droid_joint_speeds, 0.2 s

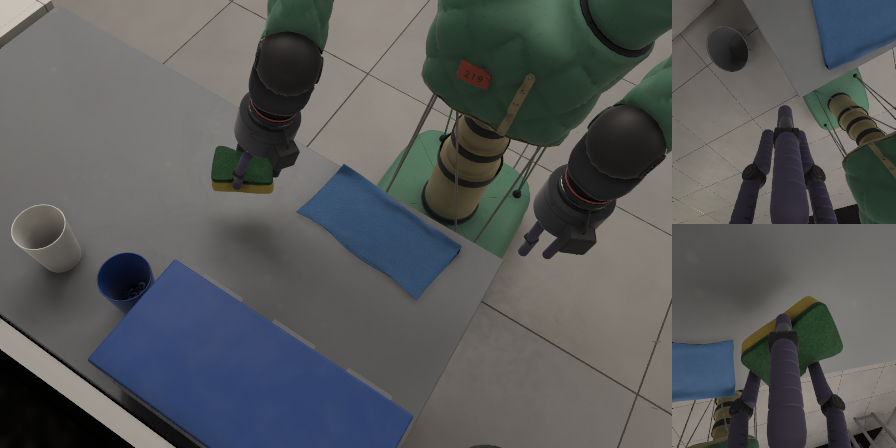R joints -1 39 14 80 -44 50 -2, 625 -233 112, 9 -21 -97, 52 -82 23, 61. L joints -2 21 21 96 -29 46 20, 515 186 145, 0 0 -100, -6 -100 0, 26. Torso joints 265. Camera 999 92 857, -43 -20 -88, -54 84 7

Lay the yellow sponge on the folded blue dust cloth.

[-0.40, 0.06, 0.16, 0.00, 0.02, 0.17, 1.08, 0.42, 0.00, 0.00, 0.00, 0.00, 0.00, 0.00, 0.00, 0.74, 0.000]
